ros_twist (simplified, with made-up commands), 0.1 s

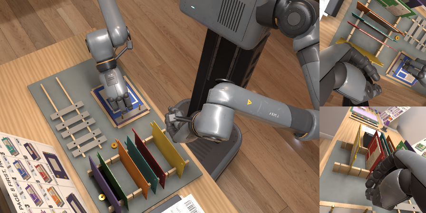R 418 -94 108, -8 26 -96, 60 79 16, 0, tips 18 42 121, 24 56 123, 6 54 123, -13 40 65. L 432 85 257, -50 -79 -36, -34 -20 92, 5, tips 17 -36 124, 24 -58 124, 6 -58 124, -14 -58 121. Camera 903 357 1091, -47 -31 -83, -63 77 6

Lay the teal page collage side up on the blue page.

right_twist: {linear: {x: 0.049, y: 0.010, z: 0.039}, angular: {x: 0.29, y: 0.21, z: -0.57}}
right_gripper: {position: 0.000}
right_thumb: {thumb_x: 0.002, thumb_y: 0.067, thumb_z: -0.034}
right_index: {index_x: -0.001, index_y: -0.038, index_z: -0.007}
right_middle: {middle_x: 0.000, middle_y: -0.038, middle_z: -0.012}
right_ring: {ring_x: 0.000, ring_y: 0.000, ring_z: -0.042}
left_twist: {linear: {x: 0.000, y: 0.000, z: 0.000}, angular: {x: 0.00, y: 0.00, z: 0.00}}
left_gripper: {position: 0.005}
left_thumb: {thumb_x: 0.000, thumb_y: 0.000, thumb_z: 0.000}
left_index: {index_x: 0.000, index_y: 0.000, index_z: 0.000}
left_middle: {middle_x: 0.000, middle_y: 0.000, middle_z: 0.000}
left_ring: {ring_x: 0.000, ring_y: 0.000, ring_z: 0.000}
